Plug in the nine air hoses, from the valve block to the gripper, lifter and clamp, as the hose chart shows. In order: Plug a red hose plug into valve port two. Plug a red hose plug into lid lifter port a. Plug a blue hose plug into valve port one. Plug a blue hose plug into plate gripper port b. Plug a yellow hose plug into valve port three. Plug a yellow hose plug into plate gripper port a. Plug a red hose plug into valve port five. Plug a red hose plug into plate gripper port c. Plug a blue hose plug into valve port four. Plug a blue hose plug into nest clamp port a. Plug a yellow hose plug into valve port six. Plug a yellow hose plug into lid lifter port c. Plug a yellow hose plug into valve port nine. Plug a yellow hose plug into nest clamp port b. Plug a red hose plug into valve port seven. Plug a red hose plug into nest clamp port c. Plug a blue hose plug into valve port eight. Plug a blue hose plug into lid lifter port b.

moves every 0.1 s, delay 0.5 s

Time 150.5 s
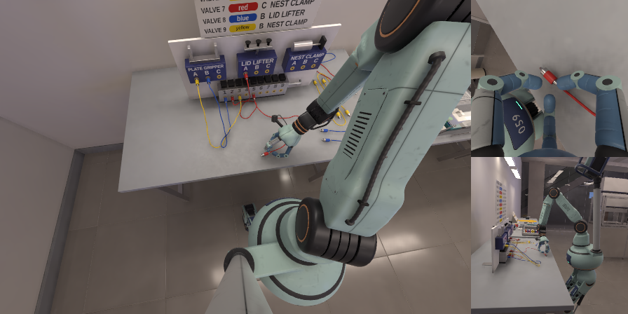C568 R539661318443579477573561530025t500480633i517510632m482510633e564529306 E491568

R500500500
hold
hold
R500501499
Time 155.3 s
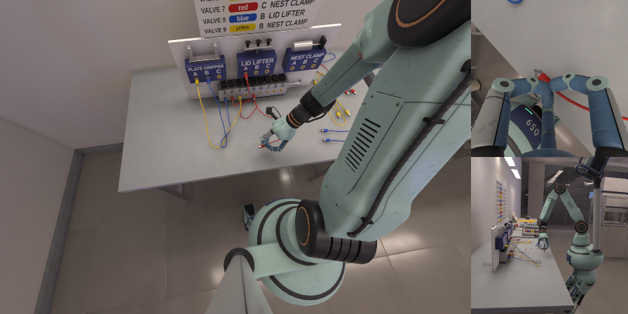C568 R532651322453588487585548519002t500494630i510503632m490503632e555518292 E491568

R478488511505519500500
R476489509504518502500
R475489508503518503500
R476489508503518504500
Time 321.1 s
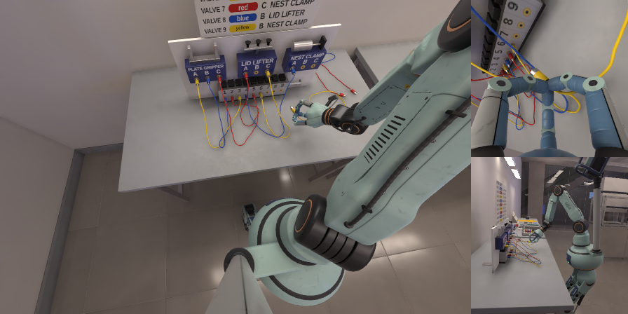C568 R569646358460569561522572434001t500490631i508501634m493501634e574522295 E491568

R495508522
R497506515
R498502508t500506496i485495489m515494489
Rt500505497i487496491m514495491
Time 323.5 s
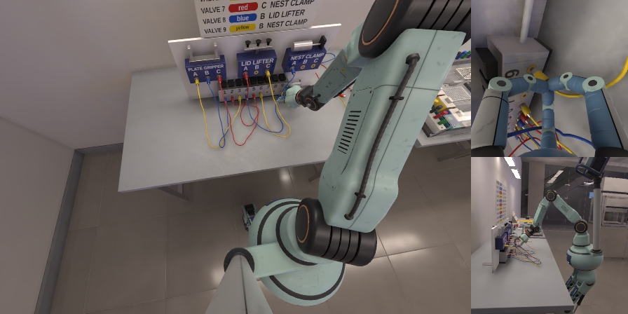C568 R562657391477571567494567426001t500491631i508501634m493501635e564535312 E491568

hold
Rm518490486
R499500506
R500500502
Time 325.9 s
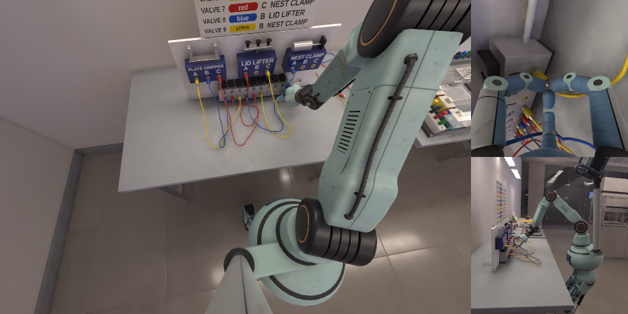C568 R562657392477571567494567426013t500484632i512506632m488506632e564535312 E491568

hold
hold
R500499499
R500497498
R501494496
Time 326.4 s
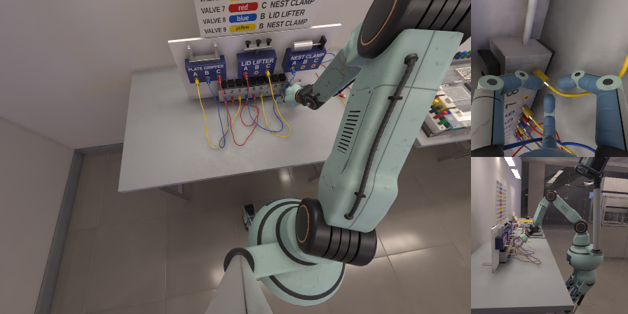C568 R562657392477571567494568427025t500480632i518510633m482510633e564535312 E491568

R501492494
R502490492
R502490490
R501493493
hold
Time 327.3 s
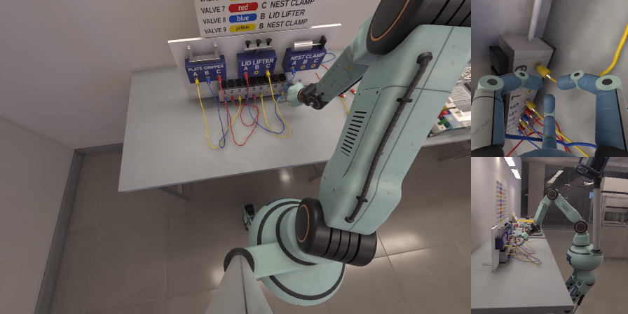C568 R562652388478571567494568427024t500480632i517510633m482510633e564531308 E491568

R505480470
R506475464
R506472459
R506473461
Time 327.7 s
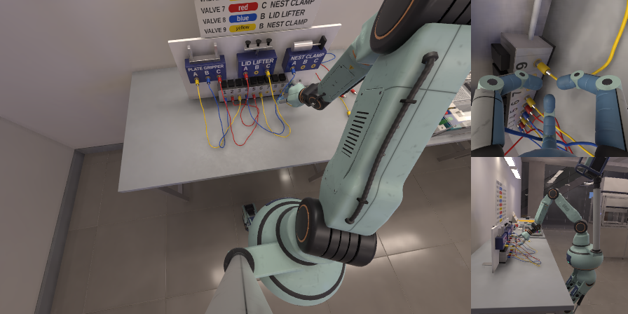C568 R563651386477571567494568427024t500480632i517510633m482510633e564529306 E491568

R505475467
R504480473
R503486478500500500500
R502493488
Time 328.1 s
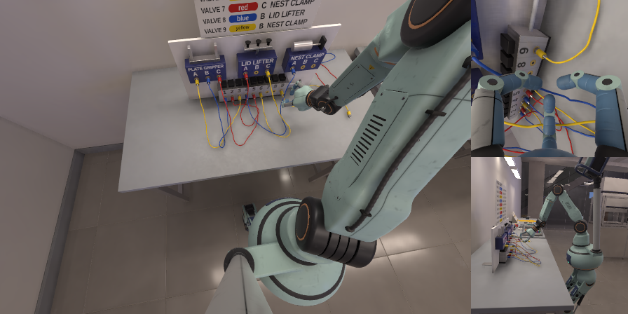C568 R565642374478571567494567426024t500480632i517510633m482510633e564520295 E491568

hold
hold
hold
hold
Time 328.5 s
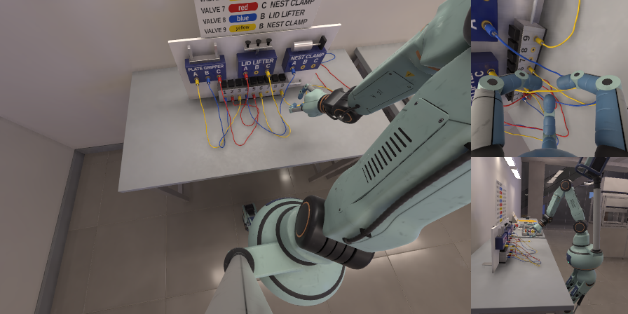C568 R567631359478571567494567426024t500480632i517510633m482510633e561511279 E491568

B500498500
B500496500
B500492500
B499489500
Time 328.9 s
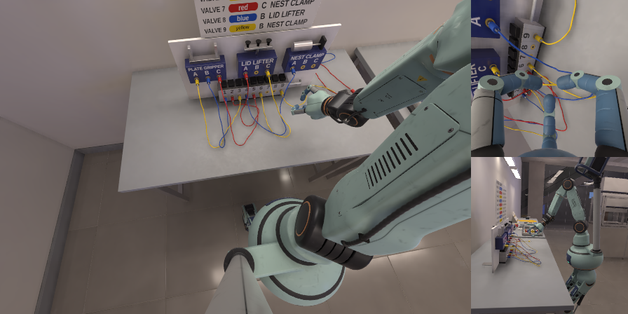C568 R568629356478571567494567426024t500480632i517510633m482510633e560509275 E491568

B499486500
B499483500
B499480501
B499477501
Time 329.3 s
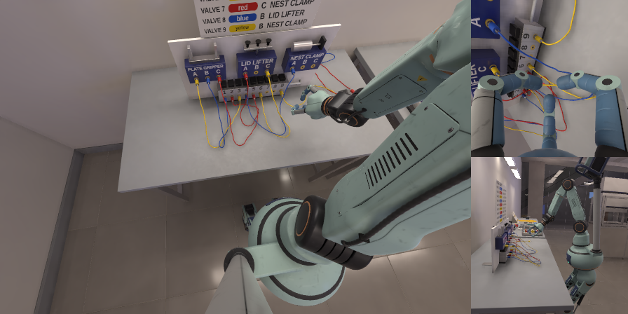C568 R568629356478571567494567426024t500480632i517510633m482510633e561509275 E491568

B499474500
B499472500
B499470501
B499468501
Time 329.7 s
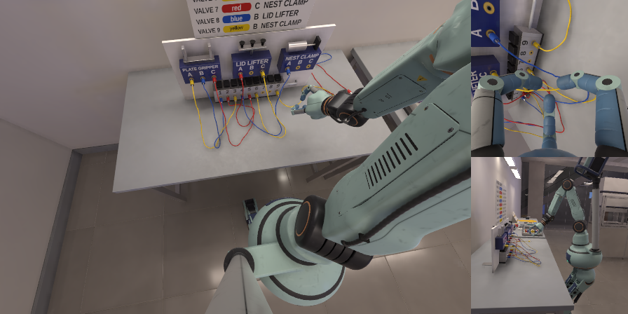C568 R568629356478571567494567426024t500480632i517510633m482510633e561509276 E491568

B498466500
B498465500
B499464501
B499463501
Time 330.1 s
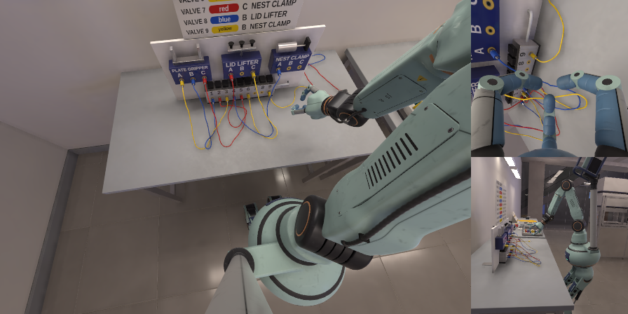C568 R568629356478571567494567426024t500480632i517510633m482510633e561509275 E491568

B498462501
B498461500
B498461500
B498461501
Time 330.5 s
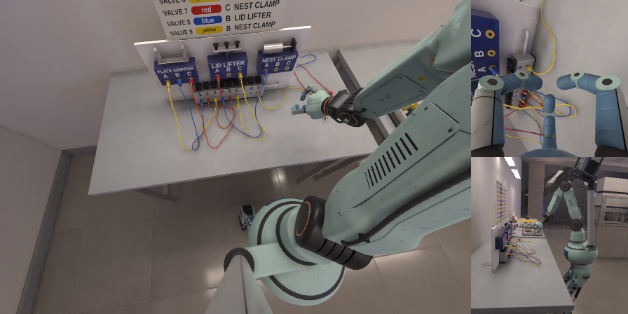C568 R568629356478571567494567426024t500480632i517510633m482510633e561509275 E491568

B499461501
B499462501
R500500500 B498463500
B498464500
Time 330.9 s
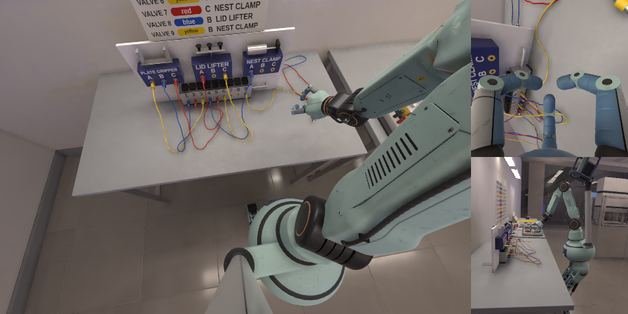C568 R568629356478571567494567426024t500480632i517510633m482510633e560510276 E491568

B498465501
B499467501
B499469501
B499471500
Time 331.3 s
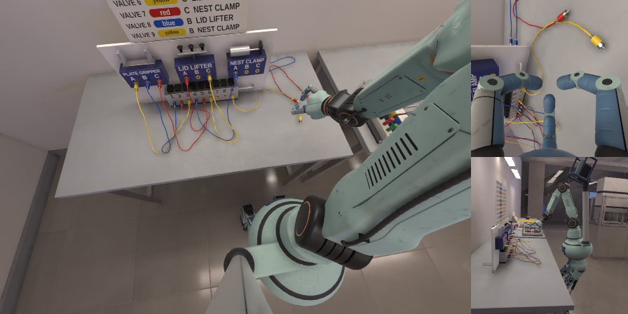C568 R568629356478571567494567426024t500480632i517510633m482510633e561510275 E491568

B499473500
B499476500
B499478501
B499481501
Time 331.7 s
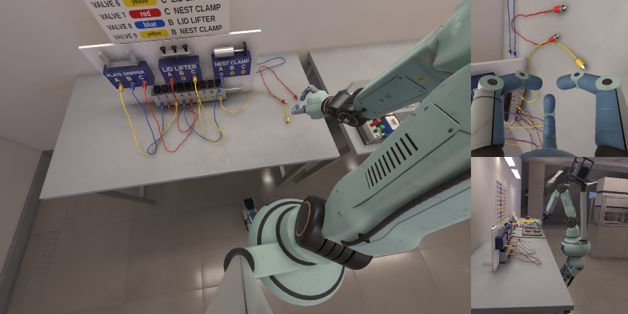C568 R567629356478571567494567426024t500480632i517510633m482510633e560510275 E491568

B499484500
B499488500
B500491500
B500493500
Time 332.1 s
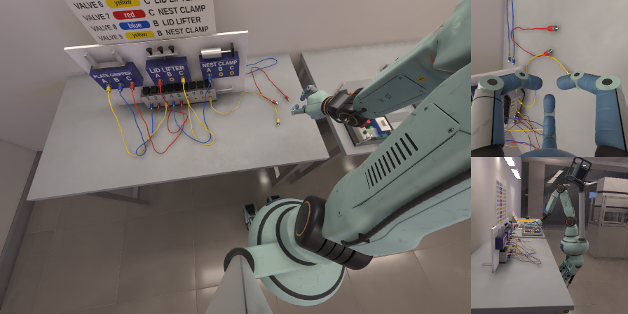C568 R567629356478571567494567426024t500480632i517510633m482510633e560510275 E491568

hold
hold
hold
hold
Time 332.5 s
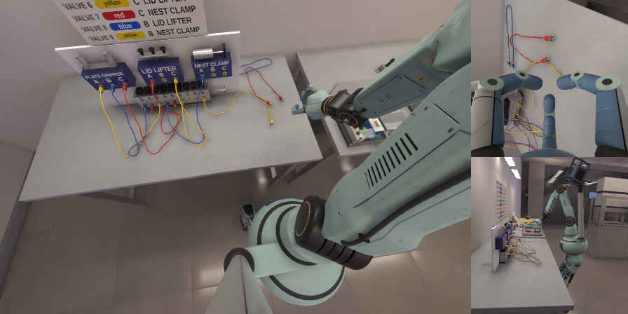C568 R567629356478571567494567426024t500480632i517510633m482510633e560510275 E491568

hold
hold
E510500
E535500
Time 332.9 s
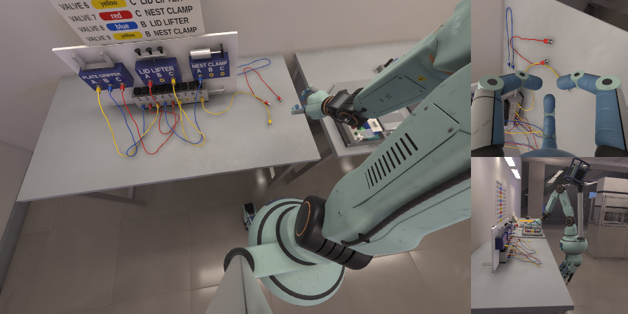C568 R567629356478571567494567426024t500480632i517510633m482510633e560510275 E491568

E566500
E589500
E592500
E573500
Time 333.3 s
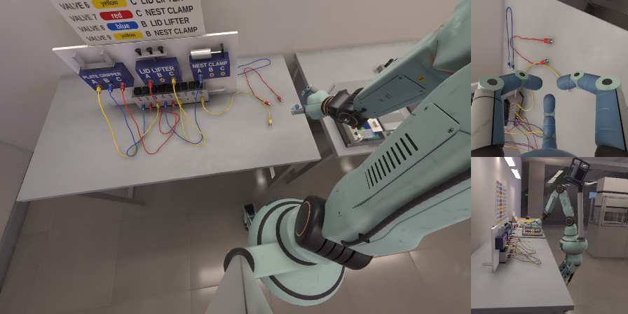C568 R568629356478571567494567426024t500480632i517510633m482510633e560509275 E491568

hold
hold
hold
hold
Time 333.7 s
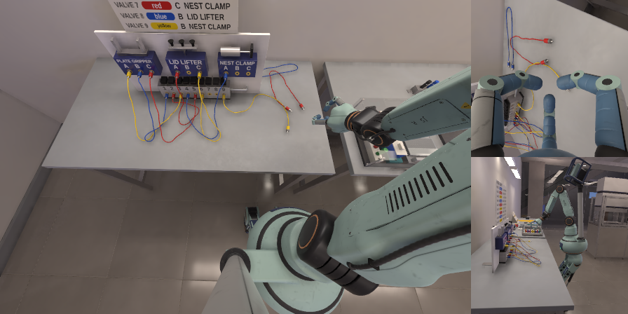C568 R593629338493571570478567430024t500480632i517510633m482510633e569509261 E504568

hold
hold
hold
R500501502501496499500
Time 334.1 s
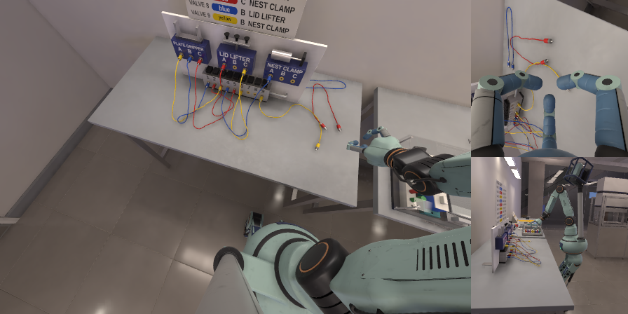C568 R617629312511571570461567437024t500480632i517510633m482510633e574509244 E518568

R500501504501491498500
R500502506501487497500
R499503507502484496500
R498504508503481496500
R498504508504478496500
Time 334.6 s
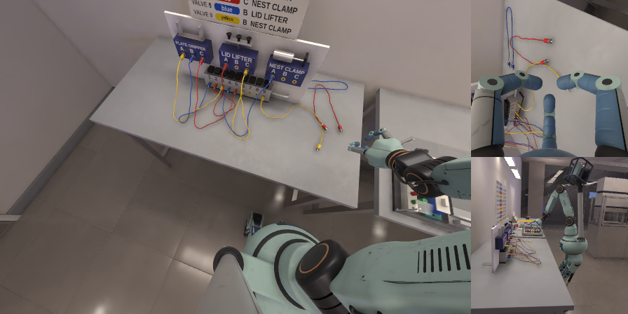C568 R617629311511571570461568437024t500480632i517510633m482510633e574509243 E518568

R498505508505476496500
R498505509505476496500
R499505509504476496500
R498504508504476496500
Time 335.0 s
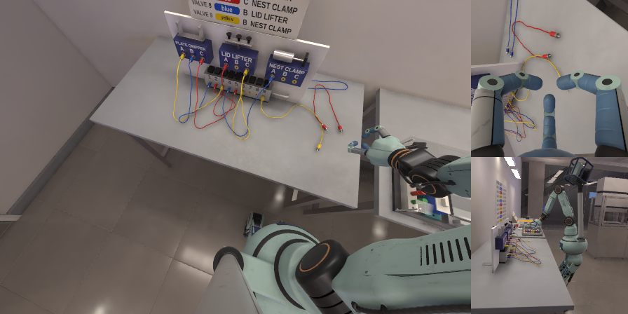C568 R616630314499569572479571432024t500480632i517510633m482510633e578511246 E518568

R498504508505477497500
R498504509505477497500
R498505509505476496500
R498505508505476495500
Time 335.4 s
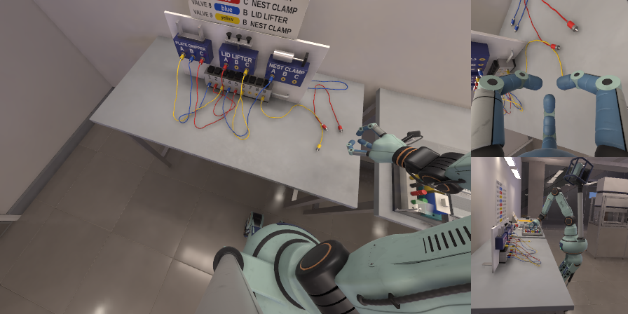C568 R615632318478565572508575435024t500480632i517510633m482510633e587517250 E518568

R498504508504477496500
R498504509504477496500
R499504509504476495500
R498504508503476495500
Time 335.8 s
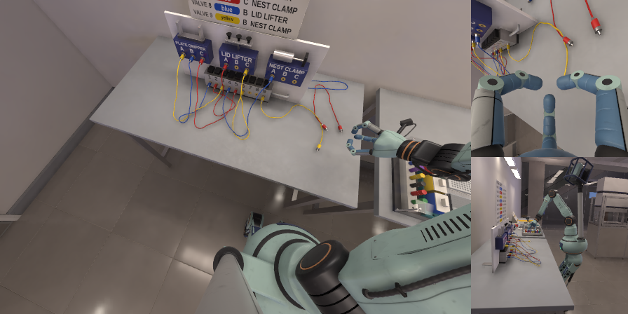C568 R613634321457563565534578447024t500480632i517510633m482510633e595523255 E518568

R498504508503476495500
R498504509503476495500
R498504509502477495500
R498504509502477495500
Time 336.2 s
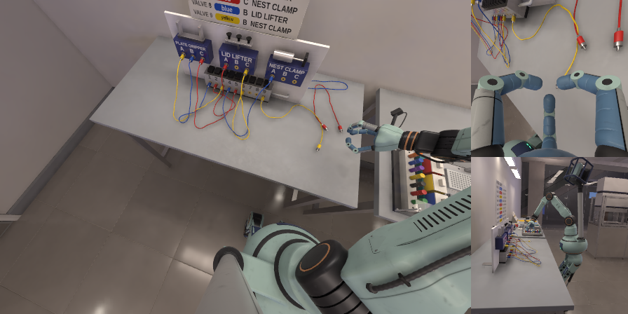C568 R612636325440563550555577469024t500480632i517510633m482510633e601530261 E518568

R498503508501476495500
R497503508500476495500
R497504508500477495500
R497504509500476495500
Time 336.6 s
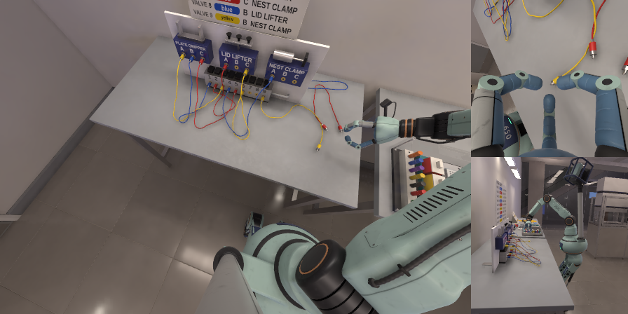C568 R611637328431566528568573495024t500480632i517510633m482510633e603537268 E518568

R497503509499476495500
R497503508498476495500
R497504508497477495500
R496504509496477494500
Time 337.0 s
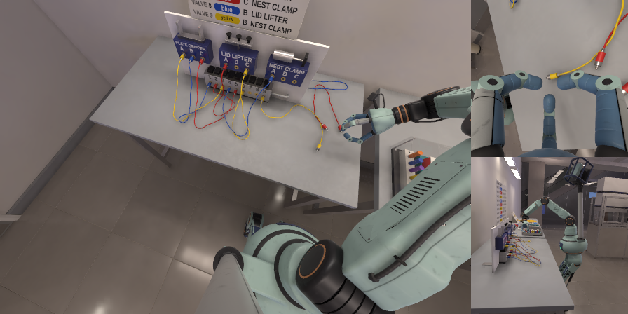C568 R609639331430572504571568521024t500480632i517510633m482510633e603545276 E518568

R496505508496479494500
R496507505496482495500
R494512501496486496500
R493517499497489497500
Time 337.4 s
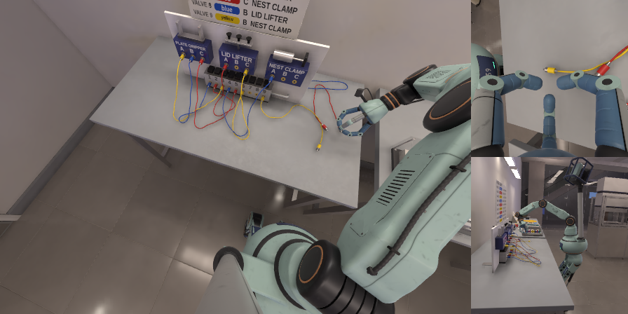C568 R609641333439577478564563545024t500480632i517510633m482510633e600553284 E518568

R494516497498493498500
R495512497
R498507497500499500500
R499502499500499500500
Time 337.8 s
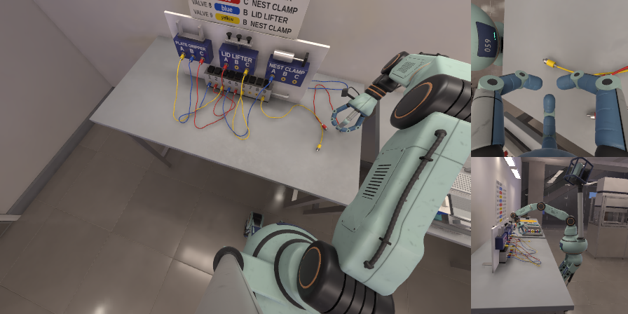C568 R607643335455579458553561558024t500480632i517510633m482510633e595561292 E518568

R500500500
hold
R499502499
R494510494500497500500
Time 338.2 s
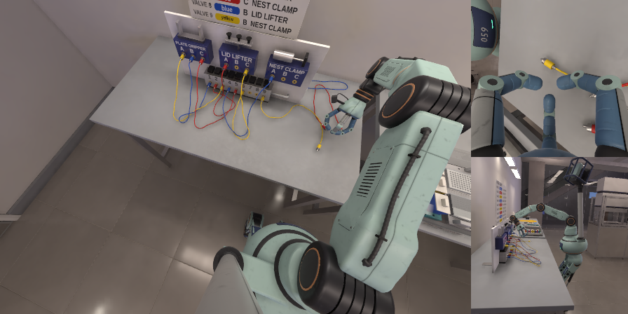C568 R605650334461579452549562561024t500480632i517510633m482510633e592564295 E518568

R489518489500493500500
R487521487500491500500
R488520487500491500500
R491516491
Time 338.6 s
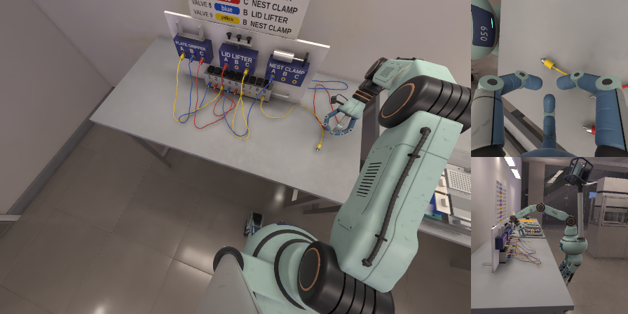C568 R605650334462579452549562562024t500480632i517510633m482510633e592564295 E518568

R495513494
R499509497
R500505498
R500502499
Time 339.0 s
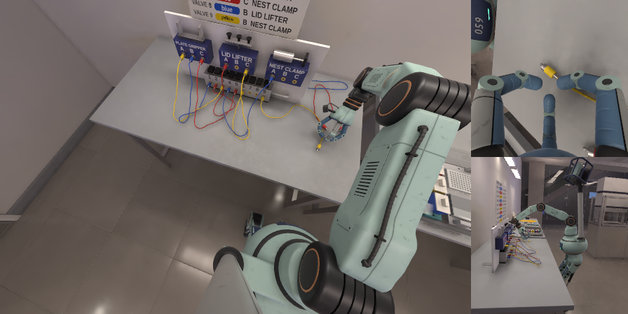C568 R601658329466579448542562566024t500480632i517510633m482510633e589563296 E518568

hold
hold
hold
R500501500500499499500
